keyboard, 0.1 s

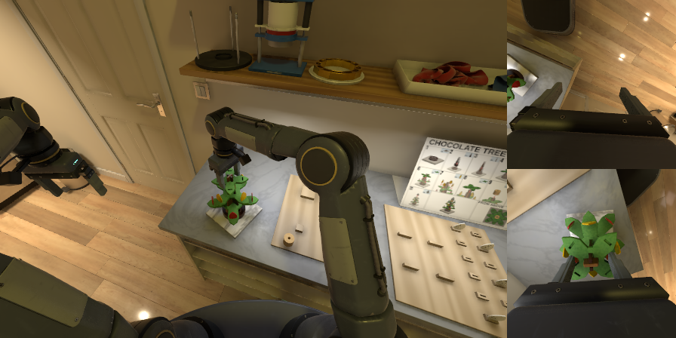R -82 511 457, 1 100 0, -64 1 -77, 63. L -473 423 334, 0 100 0, -100 0 -3, 110. Base. Camera 1586, 0 71 70, 100 0 0

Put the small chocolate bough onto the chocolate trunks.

R> f2 x2
